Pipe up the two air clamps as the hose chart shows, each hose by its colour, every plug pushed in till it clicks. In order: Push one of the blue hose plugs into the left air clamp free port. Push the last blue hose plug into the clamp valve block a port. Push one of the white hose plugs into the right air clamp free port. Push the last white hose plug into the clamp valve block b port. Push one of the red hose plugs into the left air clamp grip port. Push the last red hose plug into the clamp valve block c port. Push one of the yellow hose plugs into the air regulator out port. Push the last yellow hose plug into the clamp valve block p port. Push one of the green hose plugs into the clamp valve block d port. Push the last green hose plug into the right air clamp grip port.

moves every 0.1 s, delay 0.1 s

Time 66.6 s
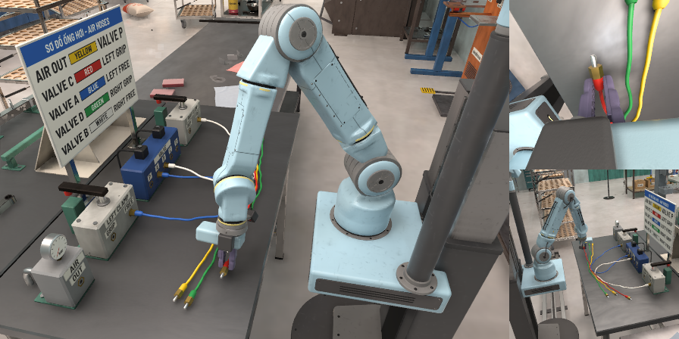C536 R485666391492597475405500532013e522545431

R482480503500517500500
R479484504500518500500
R479487505500518500500
R479489505500518500500
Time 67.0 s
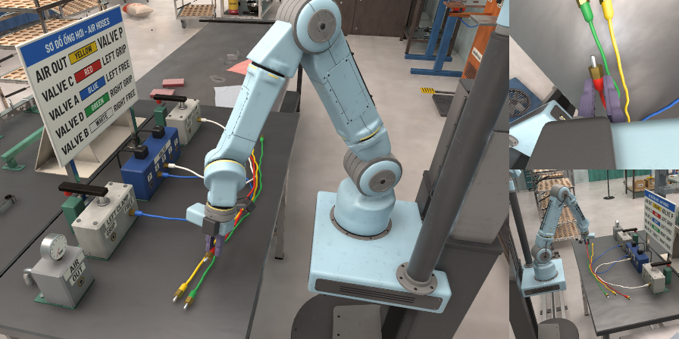C536 R477658393485596478417500556013e527543428

R482493505500515500500
R489496503500508500500
hold
hold
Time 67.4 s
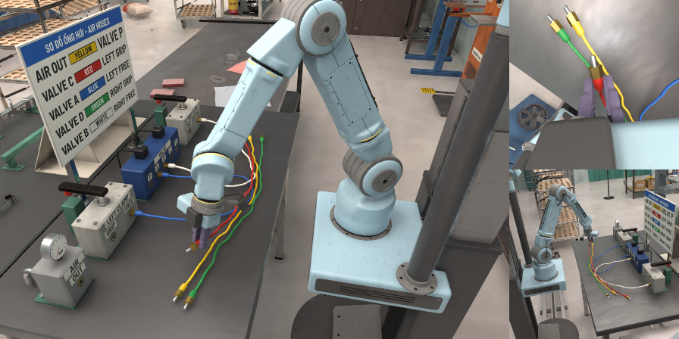C536 R471655395482596481428500569013e527543426

R500500499500500500500
hold
R499500500500501500500
R493498502500506500500
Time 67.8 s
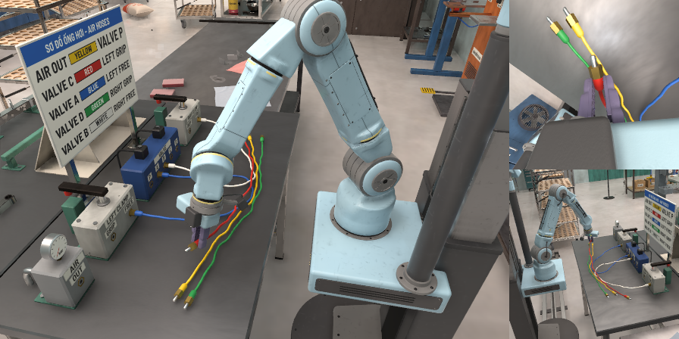C536 R471655394482596481428500570013e527543426

R485497504500512500500
R479497505500516500500
R477497506500517500500
R476498506500518500500
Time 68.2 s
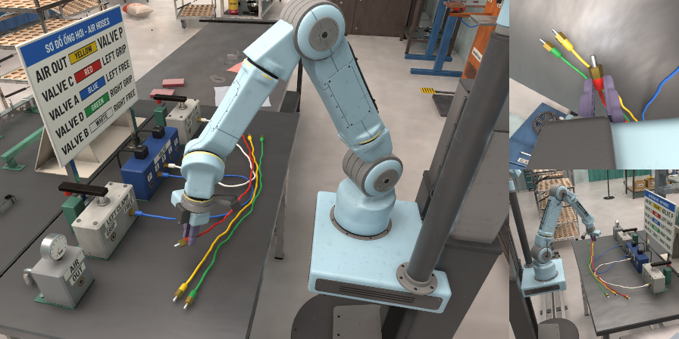C536 R462654396478596485445501584013e526544422

R477500506500518501500
R476502506501518501500
R477503506501517500500
R477504506500518500500
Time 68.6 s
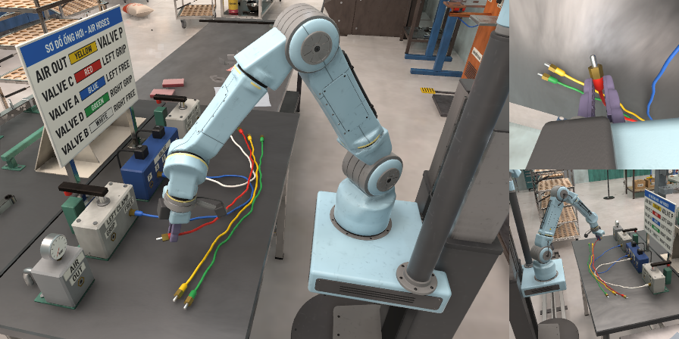C536 R452654399475596492469500595013e522548416

R476504506500518500500
R477505506500518500500
R478507506500517501500
R478508506500518501500e488517480
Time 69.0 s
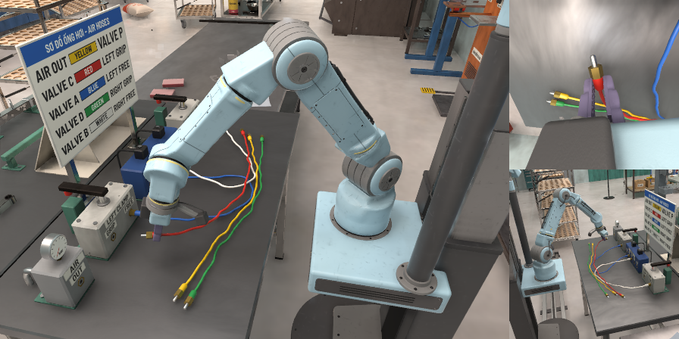C536 R442657401473596499496500600013e517554409

R477510505500517500500
R473513505500514500500
R470516508500511500500
R476513506500506500500
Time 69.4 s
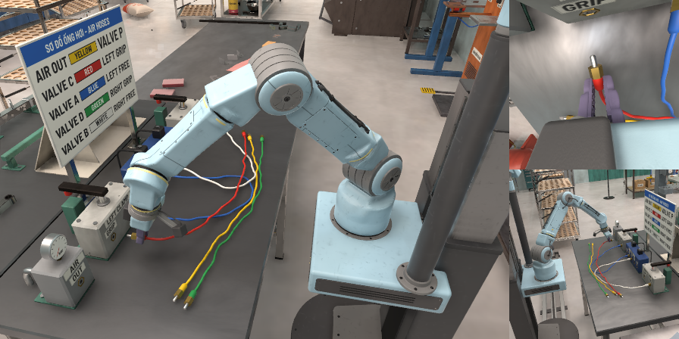C536 R431662404474596504517500598013e509563403

R484507504
R492502501
hold
R500500500
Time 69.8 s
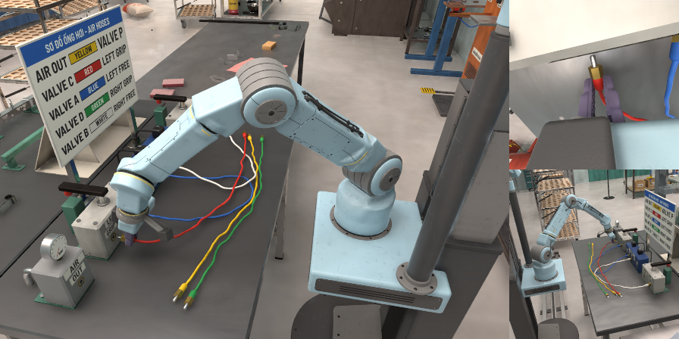C536 R426664404474596505519500598013e506567403

hold
hold
hold
hold
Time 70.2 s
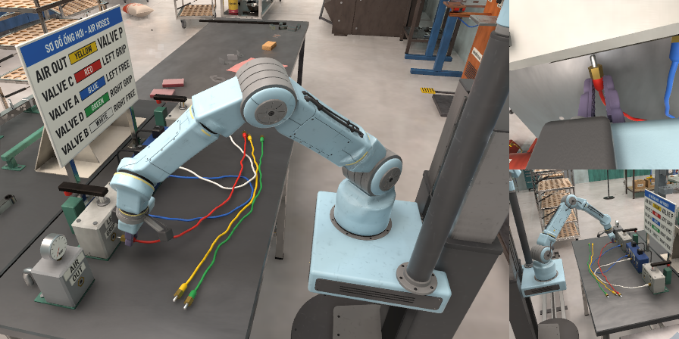C536 R426664405474596505519500598013e506567403

hold
R496500501
R493500501
R491500501
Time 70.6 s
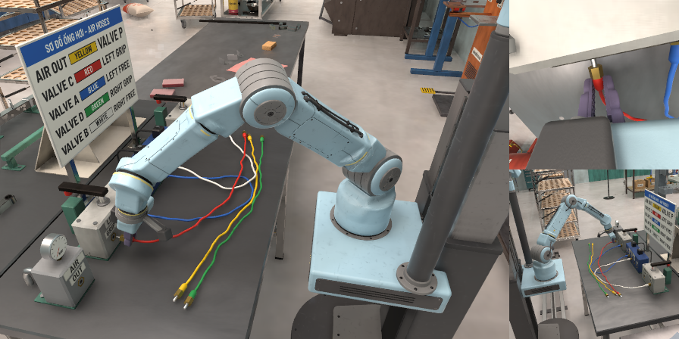C536 R425664405474596505519500598013e505568403

R491500501
R491501502
R490500502
R489500502
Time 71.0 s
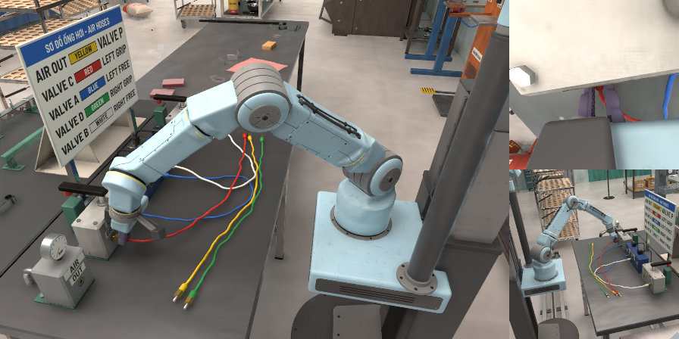C536 R422664405475597505519500598013e503570404

R488500503
R490500502
hold
hold
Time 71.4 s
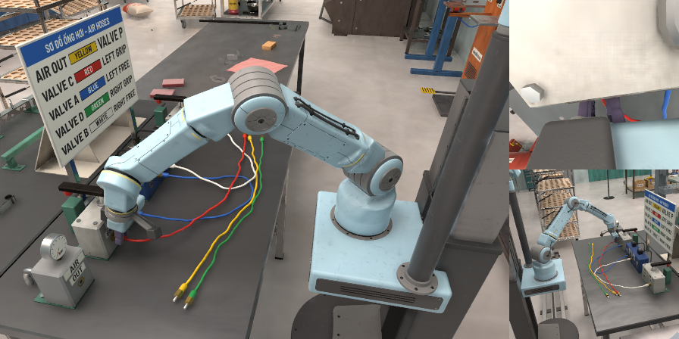C536 R420664406476597505520500598013e501571404

R497500501
R501500500
R502500500
R502500500
hold
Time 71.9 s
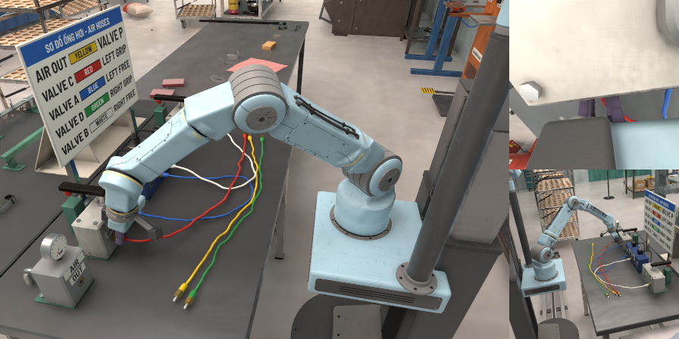C536 R420664406474596505519500598013e502570404

hold
R501500500
R500500500500500500514
hold
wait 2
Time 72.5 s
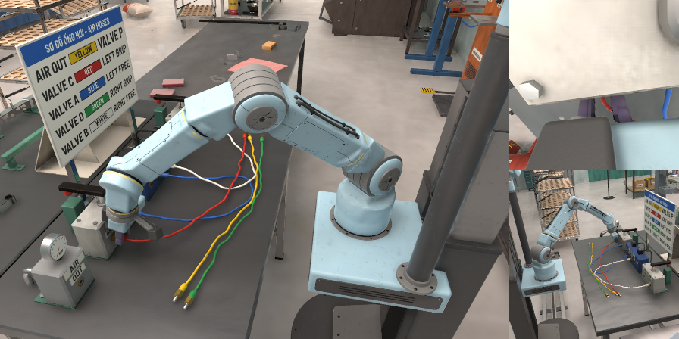C536 R420664406474596505519500598027e502570404

hold
hold
R503494500
R507487503
R515481513500501500500
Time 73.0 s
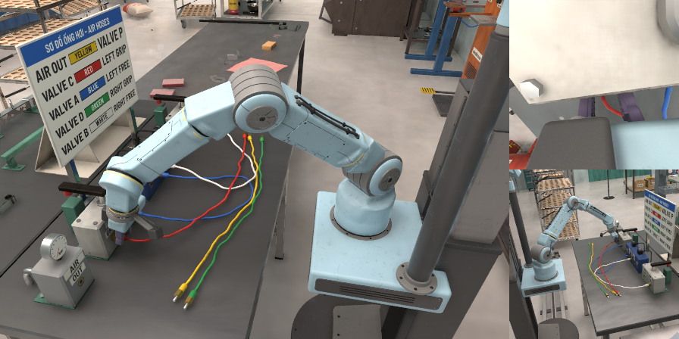C536 R421663406474596505519500598027e504568404

R522479525500503500500
R526482535500507500500
R527486541500511500500
R527491545500514499500
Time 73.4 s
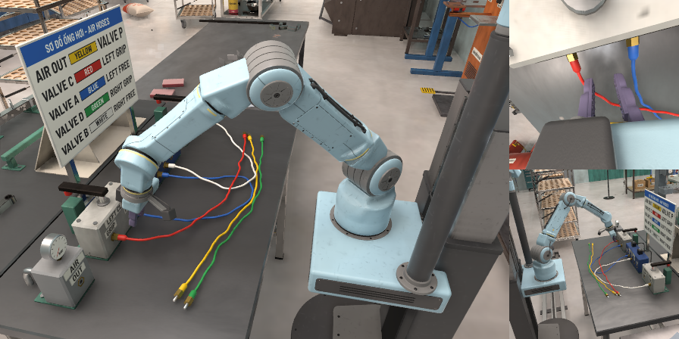C536 R431655418474596507526500596027e512557411

R526493547500515499500
R526495548500516499500
R526496549500516500500
R525498547501516500500
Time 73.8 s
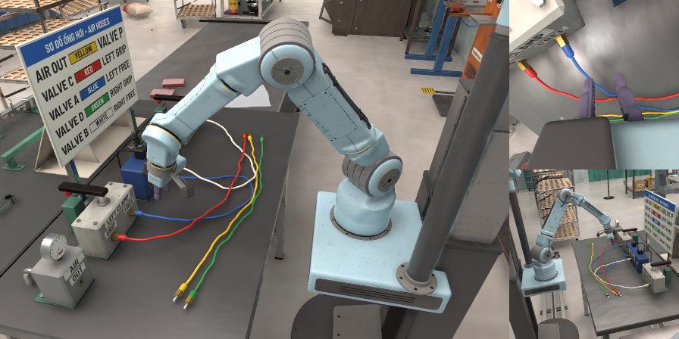C536 R442652438477596512548501588027e516551418

R525498549501516499500
R523499549500516499500e502496513
R523500549500516500500e500497513
R523501550500517500500
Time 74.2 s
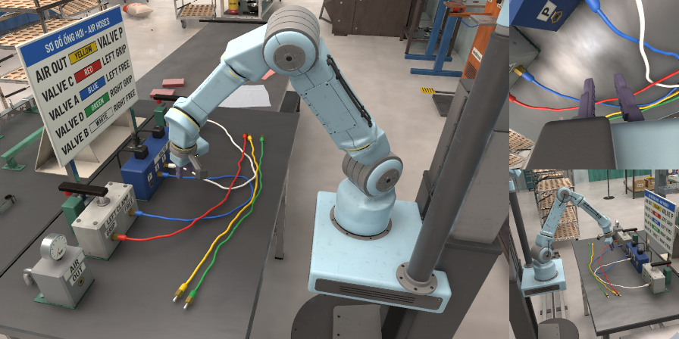C536 R452651460481597518567500574027e518549424

R522501550500516500500
R522501551500516500500
R522501550500516500500
R522502548500516499500
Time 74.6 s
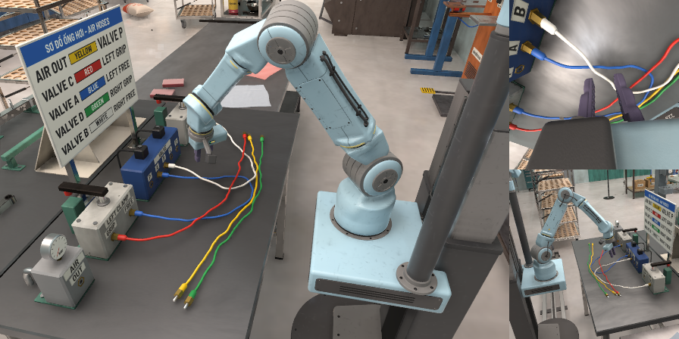C536 R461651482485597521583501555027e516549432

R523503550500516499500
R523503550500516500500
R522503549500516500500
R522504550500516500500
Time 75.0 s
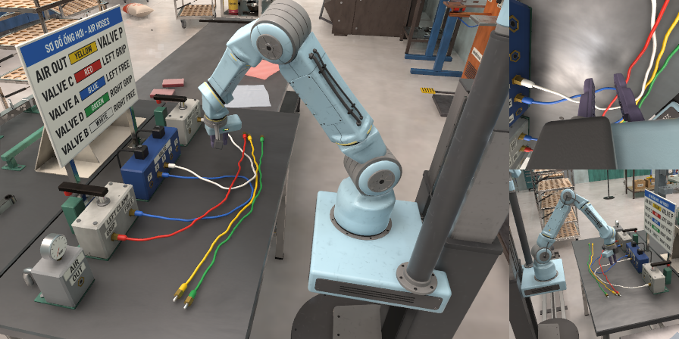C536 R471653504491597524594500533027e512551443

R522505549500516500500
R522504549501516500500
R522504548501514500500
R520504545500511500500e492514528
